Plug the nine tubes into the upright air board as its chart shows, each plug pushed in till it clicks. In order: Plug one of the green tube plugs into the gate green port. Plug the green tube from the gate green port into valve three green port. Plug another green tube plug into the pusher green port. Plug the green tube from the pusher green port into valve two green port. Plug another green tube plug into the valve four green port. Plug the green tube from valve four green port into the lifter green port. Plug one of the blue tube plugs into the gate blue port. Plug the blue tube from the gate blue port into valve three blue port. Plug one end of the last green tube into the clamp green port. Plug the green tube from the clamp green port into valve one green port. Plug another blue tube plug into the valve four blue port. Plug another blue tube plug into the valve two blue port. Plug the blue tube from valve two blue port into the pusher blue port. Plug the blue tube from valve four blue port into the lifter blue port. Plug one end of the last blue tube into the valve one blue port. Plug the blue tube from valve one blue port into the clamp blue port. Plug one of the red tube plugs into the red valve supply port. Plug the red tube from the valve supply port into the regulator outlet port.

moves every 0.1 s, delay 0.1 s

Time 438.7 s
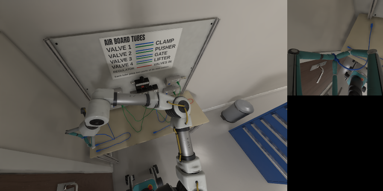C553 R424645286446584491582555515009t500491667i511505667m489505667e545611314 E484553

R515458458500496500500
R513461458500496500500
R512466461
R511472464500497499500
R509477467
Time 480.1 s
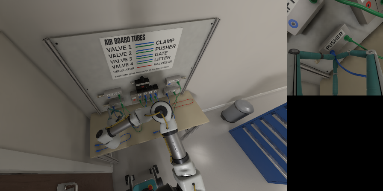C553 R442687357480530593532592477005t500492667i508505668m492505668e526613310 E484553

R497497507t500505497i492495495m508495495
R497499508
R497498509t500502499i494496498m507496498
R497499510i493496498m507496497
R498499511t500502499m508495497
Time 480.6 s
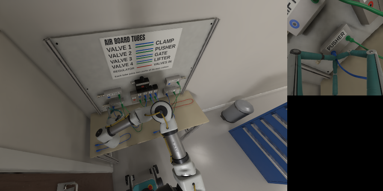C553 R441687358480530593532592477004t500495666i508505666m492505667e526613311 E484553

R498499511t500503499i492495498m509495497
Rt500504498i491495497m509495496
Rt500505498i490494497m510494496
hold
Rt500506497i489494495m512493495
Ri488493495
R498500506t500505497i490494496m511494495
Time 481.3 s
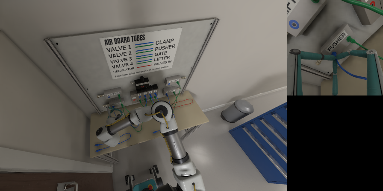C553 R441687360480530593532592477004t500495665i508505666m492505666e526613312 E484553

R499499504t500498500i497498499m503498499
R499499502t500490502i504503501m496503501
R500499499t500488503i507505502m493505502
R501499496t500489503i508506503m491506503
R502499493t500496501
R503498488i502501500m498501500
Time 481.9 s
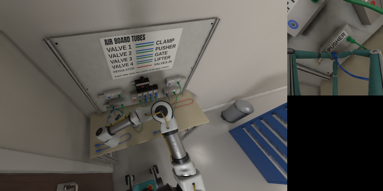C553 R442687358480530593532592477024t500482668i515509668m484509668e526613310 E484553

R504498483
R505497478498500501500i499499500m501499500
R506493473494500502500m501499500
R508488470490501504500
R510483467485502505500e524488501
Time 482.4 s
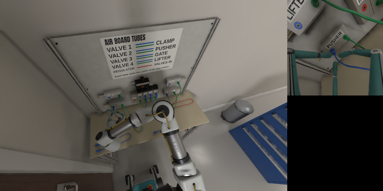C553 R444686351480533592530592474024t500482668i516509668m484509668e527612310 E484553

R510480464482502506500e529488502
R511477463480502508500e533489502
R513478464480501508500
R518481468483498506500
R524488473486492504500
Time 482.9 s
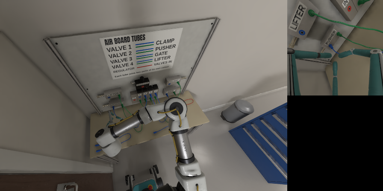C553 R449679336477553582521584451024t500482668i515509668m484509668e539607310 E484553

R532496481490487501500
R539503487493482499500
R544509492494479498500e588519504
R545512494495477497500e595523498
R546513495495477497500
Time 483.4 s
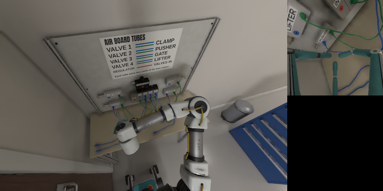C553 R462680329461563567532578446024t500482668i515509668m484509668e565609313 E484553

R546514494495476496500
R546514495495476496500
R545513494496476496500
R545513494496477496500e582543464
R545513495497477496500
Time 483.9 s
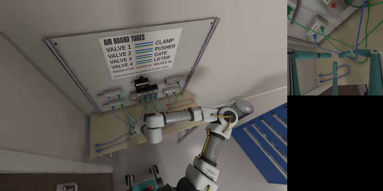C553 R480686326446569547553572455024t500482668i515509668m484509668e602623307 E484553

R544512495497476496500
R544512495497476496500
R545512495497476495500
R545513495498476495500
R545513495498476495500
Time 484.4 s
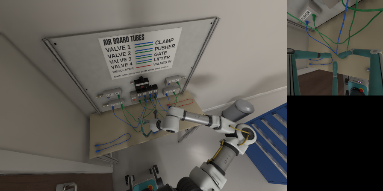C553 R498692323439575525570566472024t500482668i515509668m484509668e628640291 E484553

R545513495499476495500
R545513495499476494500
R545513495500476494500
R546513495500476494500
R546513495500476494500
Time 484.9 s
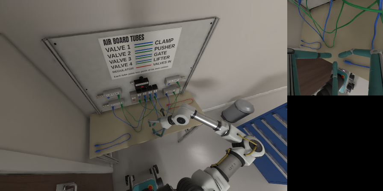C553 R517698320440580503580560497024t500482668i515509668m484509668e638650279 E484553

R546513495500476494500
R537511495500480495500
R523506497500487497500
hold
hold
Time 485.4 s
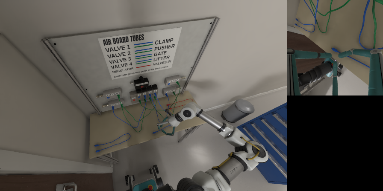C553 R532703318446583488581556519024t500482668i515509668m484509668e641654273 E484553

hold
hold
R491511497501496499500
R482523495501493499500e492495516
R476532494501490499500e488497521
R476532495501490499500e487497523
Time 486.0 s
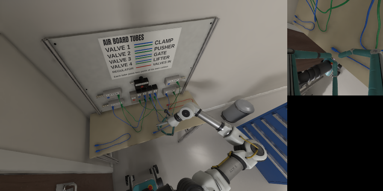C553 R531707317447584485581555523024t500482668i515509668m484509668e640653275 E484553

R480527495
R485520496500496500500
R489514496500498500500
R492510496
R495506497
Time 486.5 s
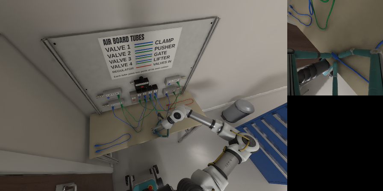C553 R524717315450584481579554530024t500482668i515509668m484509668e636652282 E484553

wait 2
Ri501501501
Rm499501501
Rm499502501
Rt500506500i496498501m504499501
hold
Rt500506500
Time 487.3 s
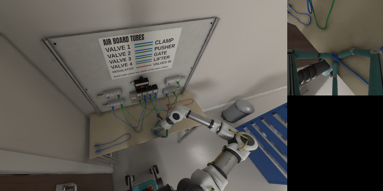C553 R522718315450584481579554531021t500483668i515508667m485508667e635652283 E484553

R499501499t500501499i496498500m504498500
Rt500501499i499500499m501500500
Rt500504497i496498497m504498497
Rt500505497i496498497m505498497
hold
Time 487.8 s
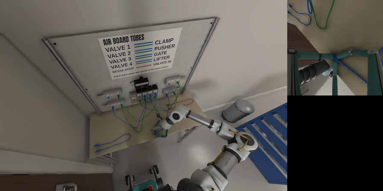C553 R522719315450584481578554531013t500487667i511506667m488506667e635652284 E484553

Rt500502500
Ri495499498
hold
hold
hold
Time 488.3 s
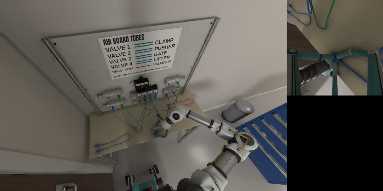C553 R522719315450584481578554531011t500489665i511505667m488506667e635652284 E484553

hold
Rt500500502m506499497
R499500499
hold
Ri494499497
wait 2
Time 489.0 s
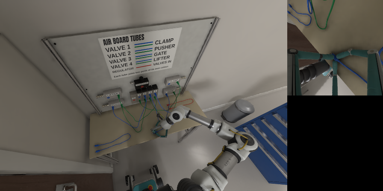C553 R522718315449584481578554531011t500489666i511505667m489506667e635652284 E484553

R499495499
R499489498i493499496m508498496
R499480499
R499473498500501500500t500501499i491499495m509498495
R500466499500505501500t500502499i490498495m510498495
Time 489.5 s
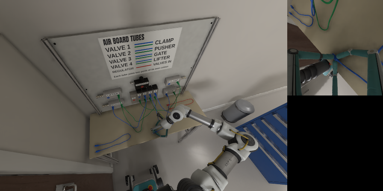C553 R522715315450584481578554531011t500489667i511505667m489506667e635652283 E484553

R500461499501509502500t500503498i489498494m511497494
R500457499501514503500
R500453499502518503500t500502499i488498493m512497493
R500452500502522504500t500501500
R499450500502523504500
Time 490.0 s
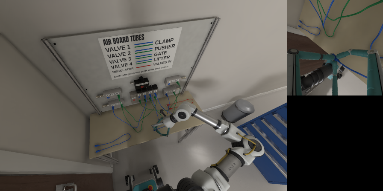C553 R522698316445583491581556518010t500491665i511505667m489506666e638651279 E484553

R496449500502523504500i488498494m511497494
R491446500502523504500t500500501e503490493
R485443501503522504500m512498494e497483501
R480440502503522504500e492477509
R475440502503522503500i488499494e486470517
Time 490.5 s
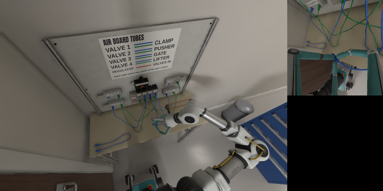C553 R519677319440579513579561493010t500491666i511505667m489506666e639648276 E484553

R471442503503522503500
R463448503504522503500
R455456503504522503500
R446464503504522502500
R440470504504522502500t500499501e446438529
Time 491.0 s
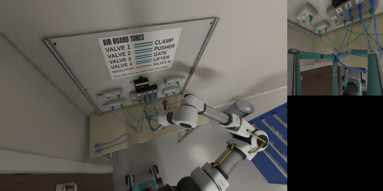C553 R505656322445576534571564472010t500491666i511505667m489506666e630631285 E484553

R436475504504521502500e438436525
R435480505505521502500e430436519
R434489507505522502500
R433496509505522502500
R433503510505522502500
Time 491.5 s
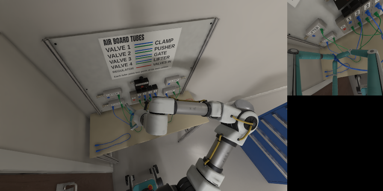C553 R481648326457573554559568456010t500490667i511505667m489506666e602604296 E484553

R433505512505522501500e406461504
R437508515505522501500e406469499
R441510518506522500500
R449512522506522500500
R457513526505520500500
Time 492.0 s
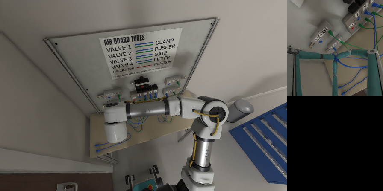C553 R457650334476569569543571444010t500490667i511505667m489506666e564588298 E484553

R466512530504516500500
R474511532503511500500
R481509534
R487509534
R492505525m512498494
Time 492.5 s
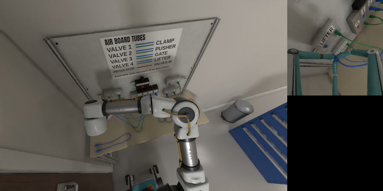C553 R446655347490566575532573440010t500490667i511505667m489506666e541590298 E484553

hold
R498500503
hold
hold
hold
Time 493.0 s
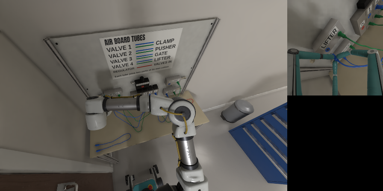C553 R444657352490565575532573440010t500490667i511505667m489506666e539592300 E484553

hold
hold
hold
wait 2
R497499502500501500500
R496499506500502500500
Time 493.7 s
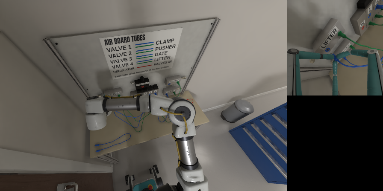C553 R444657352490565575532574440010t500490667i511505667m489506666e539592300 E484553

R495500510500503500500
R495500511500503500500
R496499509
R496499507
R497499505
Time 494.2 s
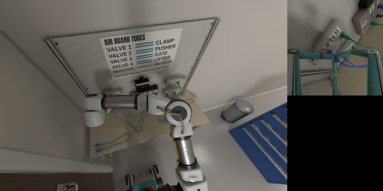C553 R443657356492566575530573439010t500490667i511505667m489506666e536594300 E484553

R497499504502500501500
R498498502507499502500e500496496
R497497502512498503500
R498497501511498503500
Rt500505495i491495495m509495495
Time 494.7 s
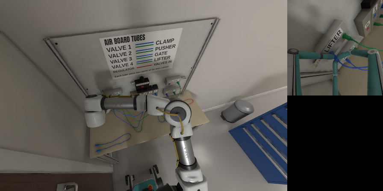C553 R442656358491561579529577444011t500490667i511506667m489507666e536593299 E484553

Ri491494495
hold
Rt500501500
Rm509496496
R499498501503500501500
